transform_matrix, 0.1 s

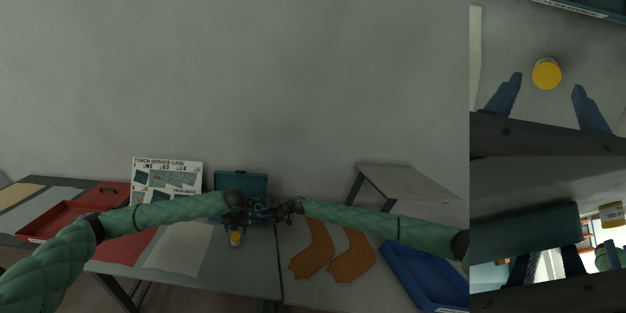R 715 -163 43, 9 92 -37, -100 9 0, 29. L 596 -30 93, 11 -2 -99, -18 -98 0, 65. Camera 155 -8 717, 87 -4 -49, -5 -100 0
right matrix: -0.037 -0.996 0.085 0.715 -0.372 0.093 0.924 -0.163 -0.928 0.003 -0.374 0.043; gripper: 0.029
left matrix: 0.977 -0.180 0.115 0.596 -0.179 -0.984 -0.021 -0.030 0.116 0.000 -0.993 0.093; gripper: 0.065

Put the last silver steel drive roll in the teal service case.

right matrix: -0.038 -0.996 0.085 0.716 -0.371 0.093 0.924 -0.163 -0.928 0.004 -0.373 0.043; gripper: 0.044
